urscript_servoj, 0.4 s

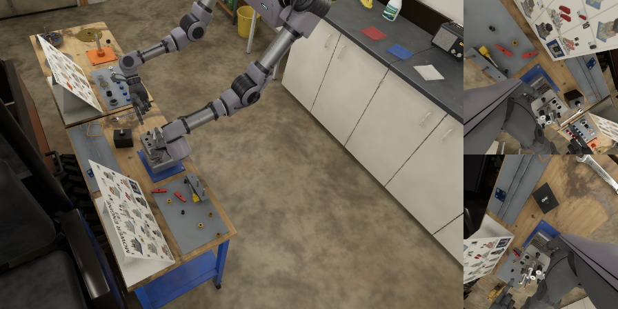R joints 29 -2 50 41 -82 83, 538 -78 243, -1 98 -19, 0 -19 -98, 71, tips 16 -12 123, 26 105 125, 5 43 75, -11 40 67, -27 37 62. L joints 28 0 51 44 -82 83, 535 92 241, 0 -99 -17, 0 -17 99, 72, tips 15 12 123, 26 -105 125, 5 -43 74, -11 -40 66, -27 -38 60. Torso joints 802. Base. Camera 780 930 1256, -37 -50 -78, -86 50 9
servoj([0.5051, -0.0328, 0.8801, 0.7191, -1.4246, 1.4557]) # right
rq_move(67) # right
set_thumb([0.016, -0.012, 0.123]) # right
set_index([0.026, 0.105, 0.125]) # right
set_middle([0.005, 0.043, 0.075]) # right
set_ring([-0.011, 0.040, 0.067]) # right
set_little([-0.027, 0.037, 0.062]) # right
servoj([0.4948, -0.0021, 0.8836, 0.7659, -1.4285, 1.4439]) # left
rq_move(65) # left
set_thumb([0.015, 0.012, 0.123]) # left
set_index([0.026, -0.105, 0.125]) # left
set_middle([0.005, -0.043, 0.074]) # left
set_ring([-0.011, -0.040, 0.066]) # left
set_little([-0.027, -0.038, 0.060]) # left
set_torso([0.802])
set_base([0.000, 0.000, 0.0000])

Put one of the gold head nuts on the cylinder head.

servoj([0.4029, 0.0091, 1.1078, 0.7399, -1.5401, 1.5047]) # right
rq_move(116) # right
set_thumb([0.015, 0.002, 0.124]) # right
set_index([0.024, 0.090, 0.126]) # right
set_middle([0.005, 0.044, 0.075]) # right
set_little([-0.027, 0.037, 0.059]) # right
servoj([0.3911, 0.0518, 1.1019, 0.8000, -1.5235, 1.5020]) # left
rq_move(110) # left
set_thumb([0.015, 0.000, 0.124]) # left
set_index([0.025, -0.092, 0.125]) # left
set_middle([0.005, -0.044, 0.075]) # left
set_base([0.000, 0.000, 0.0001])
